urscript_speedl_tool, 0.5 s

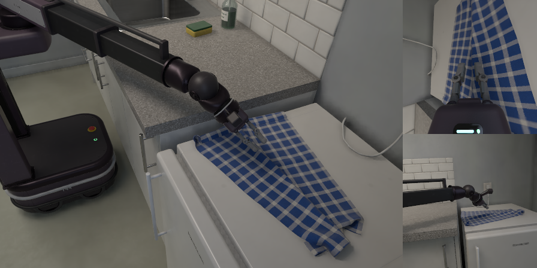R 155 537 573, 71 59 -37, -70 58 -42, 17. Camera 1473, 2 66 75, 100 -3 0

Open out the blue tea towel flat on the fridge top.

speedl(in_tool([0.068, -0.084, 0.139, -0.42, 0.20, -1.09]), a=5)
rq_move(254)
